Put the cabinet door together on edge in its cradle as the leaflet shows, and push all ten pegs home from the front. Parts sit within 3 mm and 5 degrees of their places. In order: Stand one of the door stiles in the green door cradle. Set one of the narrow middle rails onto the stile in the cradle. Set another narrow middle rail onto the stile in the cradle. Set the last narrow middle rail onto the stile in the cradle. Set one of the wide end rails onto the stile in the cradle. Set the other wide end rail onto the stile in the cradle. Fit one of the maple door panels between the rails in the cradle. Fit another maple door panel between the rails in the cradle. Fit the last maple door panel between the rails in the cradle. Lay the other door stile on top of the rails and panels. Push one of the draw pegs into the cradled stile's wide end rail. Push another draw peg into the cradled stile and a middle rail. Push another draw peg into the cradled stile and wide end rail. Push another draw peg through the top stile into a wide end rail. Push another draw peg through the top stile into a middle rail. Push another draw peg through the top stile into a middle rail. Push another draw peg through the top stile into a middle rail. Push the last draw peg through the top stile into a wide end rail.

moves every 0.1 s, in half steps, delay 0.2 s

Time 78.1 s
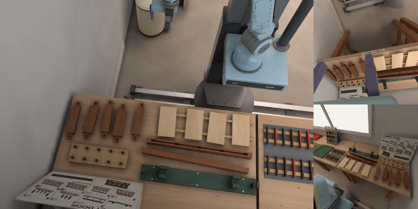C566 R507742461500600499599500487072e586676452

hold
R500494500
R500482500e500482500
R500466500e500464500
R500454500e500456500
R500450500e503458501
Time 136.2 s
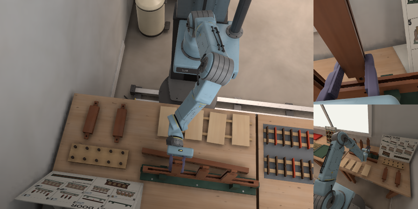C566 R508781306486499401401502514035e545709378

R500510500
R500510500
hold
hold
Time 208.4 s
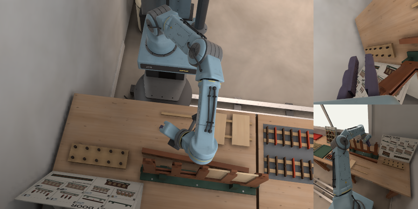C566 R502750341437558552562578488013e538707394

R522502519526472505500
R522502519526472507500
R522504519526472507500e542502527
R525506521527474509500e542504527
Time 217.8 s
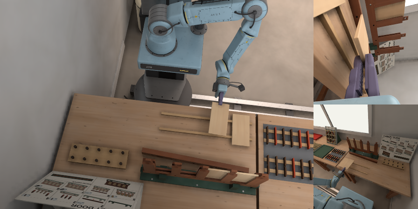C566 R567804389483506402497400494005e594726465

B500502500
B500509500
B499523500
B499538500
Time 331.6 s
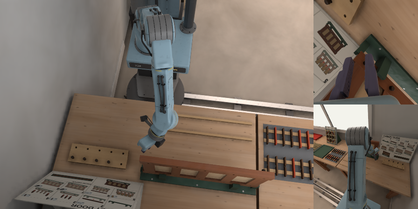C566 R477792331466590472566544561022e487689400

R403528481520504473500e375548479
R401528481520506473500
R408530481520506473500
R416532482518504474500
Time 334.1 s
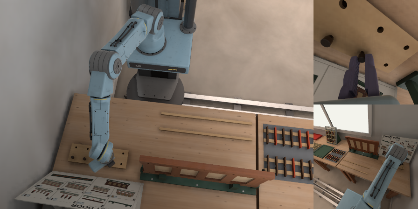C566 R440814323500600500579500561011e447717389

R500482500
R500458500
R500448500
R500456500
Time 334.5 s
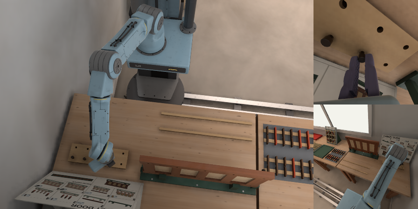C566 R440811323500600500579500561011e448714390

R499474498
hold
hold
hold
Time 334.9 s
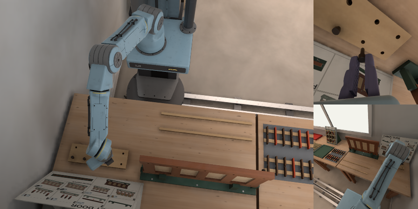C566 R440803323500600500579500561011e448711392

R518486504496500506500
R539470507490496512500
R561454509483494517500
R570450510480492520500
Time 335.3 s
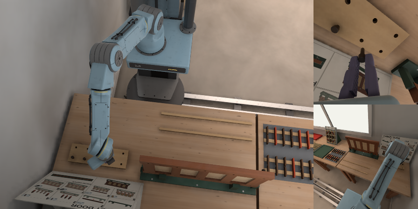C566 R444800323496600496578506562011e452705393

R579444511477492524500
R587440510475492524500
R589440509475490524500
R589442509477490524500
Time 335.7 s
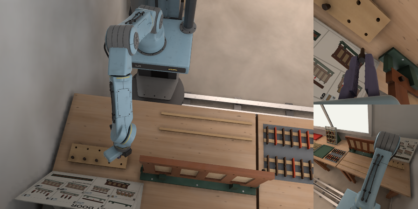C566 R461788326481596478572529563011e471689400

R584446509476490522500e595458542
R583450505476490522500e581466540
R581454504476490522500
R585454505475490520500
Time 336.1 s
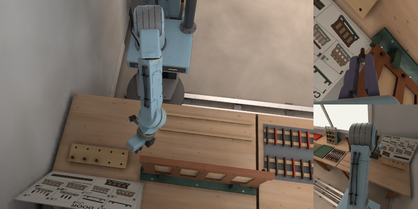C566 R479777328468586459560552561011e492680410

R589456503475488520500
R587456499474488521500
R592460500474488521500
R596462498472486521500e580508538
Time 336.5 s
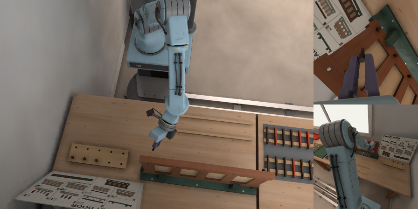C566 R498767329461571441546571554011e513677419

R596466494471484519500
R599474491471482519500
R598480489470482518500
R597488485470480516500
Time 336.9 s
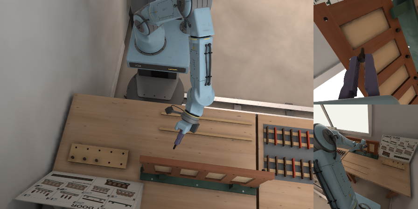C566 R519760329460550423529586542011e529680427

R596496483471478515500
R596502481471478515500
R597504479471476513500
R599504478471476513500
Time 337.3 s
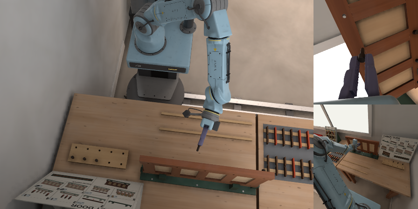C566 R540758326469528409514596525011e542688429

R592504476473478512500
R584504468474478512500e551566494
R570504459478482510500
R538502458487490505500
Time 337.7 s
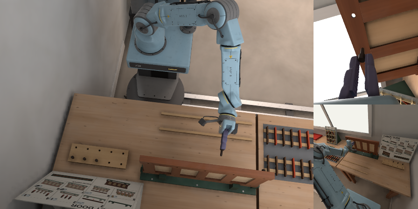C566 R560758320484506402502600506011e554701429

R509500462
R497500480500498500500
hold
hold
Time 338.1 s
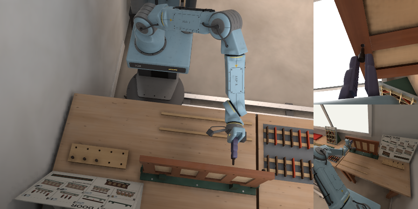C566 R565758313488500401500600500011e556707425

hold
R500500489497500499500
R499498481497498497500
R499500479
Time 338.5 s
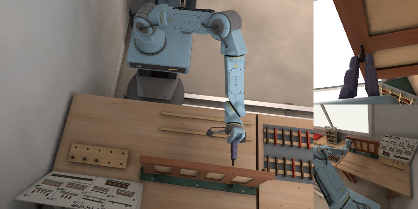C566 R565758313489499401500600499011e556708424

R496500482
R498500484
R498500484
R498500484
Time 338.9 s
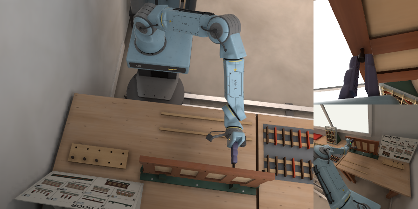C566 R565758309489499401501600498011e555709421

R499502485
R498502488
R498502490
R499502492
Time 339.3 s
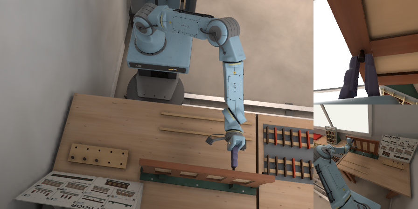C566 R564758306489499401501600498011e554711419

hold
hold
R499500496502500499500
R499500492504500499500
R498500490506500500500
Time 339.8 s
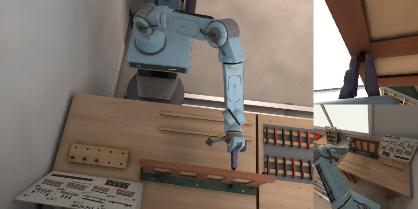C566 R564758305489499401501600498011e554711419

R498500490
R499498492502500499500
R500498494504500499500
R500498494
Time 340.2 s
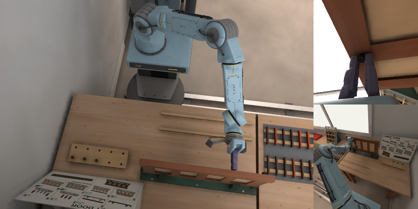C566 R564758303489502401501600502011e552710417

hold
hold
R500500500496500501500
R500500504
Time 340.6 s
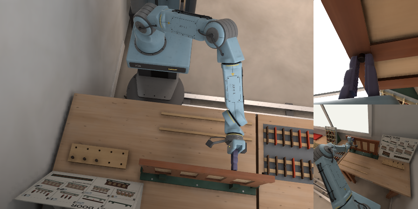C566 R564758303489504401502600504011e552710417

R501502508496500500500
R502502510496500500500
R501502508496500501500
hold
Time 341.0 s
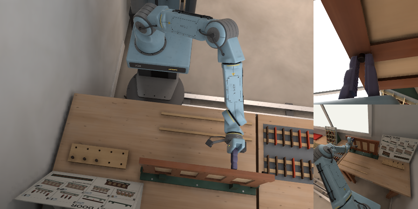C566 R564758304489500401502600500011e553710418

R501500502498500501500
hold
hold
hold
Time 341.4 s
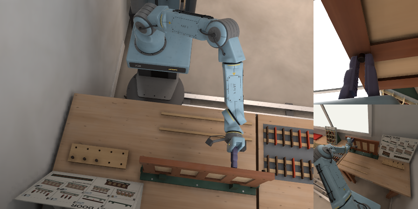C566 R564758305489499401501600499011e554711419

R500500500500500500514
R500500500500500500510
hold
hold
hold
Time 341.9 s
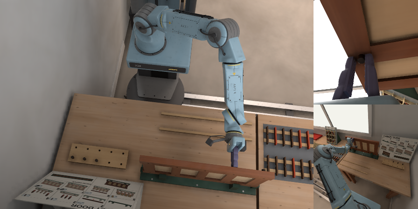C566 R564758305489499401501600499022e554711419

hold
R500504500
R501506502
R501506515
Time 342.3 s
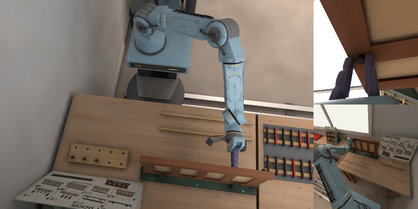C566 R564758305489499401501600499022e554711419

R500502530
R491504550506504498500
R471512560511508494500
R437520549516514492500
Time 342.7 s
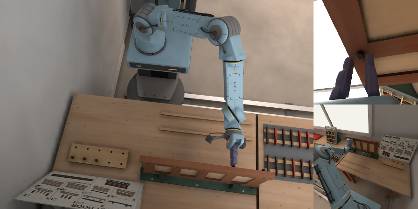C566 R564760311488500401502600500022e555708422

R408530532524520489500e469458503
R393534521529524487500
R393534521531522486500
R392534519529522487500
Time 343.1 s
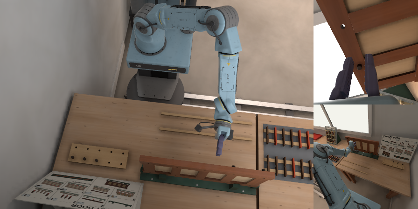C566 R546765319476517404510598515022e549699424

R394534518529522487500
R396534518530520484500e445470480
R392534519530520484500
R393534517529520485500
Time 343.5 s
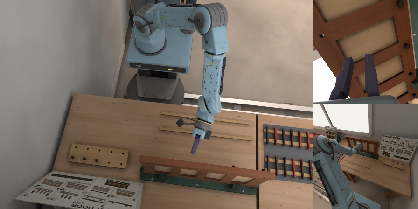C566 R523773323465541416524591534022e537691419

R395534516530520484500
R394534514530518482500
R398532513528516483500
R405530510526514484500
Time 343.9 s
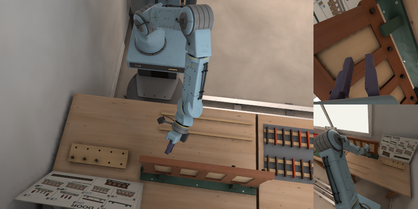C566 R500780326460562432540578548022e523688413

R412528510526512484500
R415528506523512483500
R414526504523512483500e388498469
R414526504523510483500e385504473
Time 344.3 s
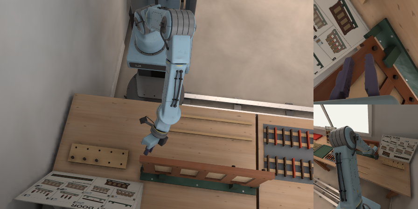C566 R480787327463578449553563557022e506686406

R418526503523508481500e380510476
R415526500522508479500e379518479
R409528498524508478500e380528481
R405530497525508476500e374540483
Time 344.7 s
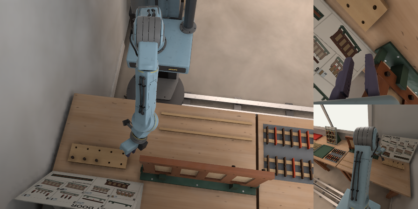C566 R462792327471590466565544562022e481688400

R402530496526508473500e373552486
R398532495526508473500
R404532495525508476500
R413534496523508476500
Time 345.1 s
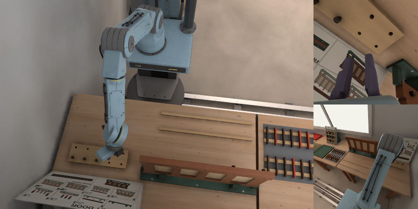C566 R441799326487598487575518564022e454699397

R435536497517506483500
R465538498507502491500
R491526499503500497500
R498512501
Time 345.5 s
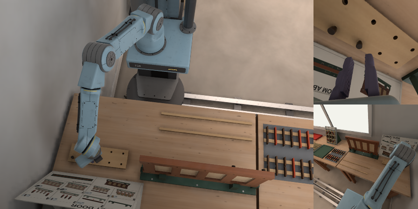C566 R427807325500600500579500562022e441714393

hold
hold
R500502500
R500520500
R498536501500502500500
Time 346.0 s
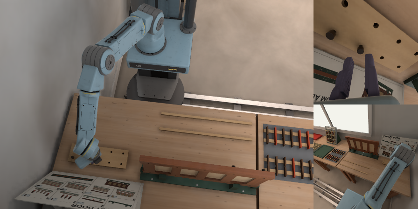C566 R427808325500600500579500562022e441715393

R497530499
R495514498
hold
hold
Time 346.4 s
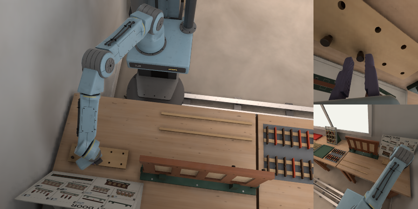C566 R426813325500600500579500561022e440719392

R500500500500500500479
hold
hold
hold
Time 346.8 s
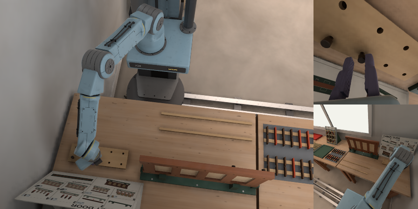C566 R426814325500600500579500561017e440719391

hold
hold
R500496500
R500476500
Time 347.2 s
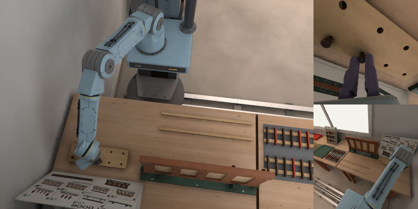C566 R426814325500600500579500561011e440719391

R500454500
R500450500
R499460498
R499478498
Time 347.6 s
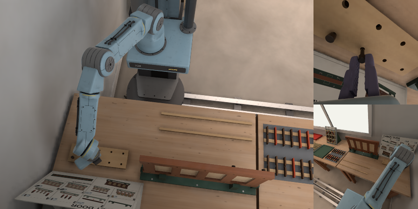C566 R426807325500600500579500561011e441714393

R500492500
hold
hold
R521494505492496501500
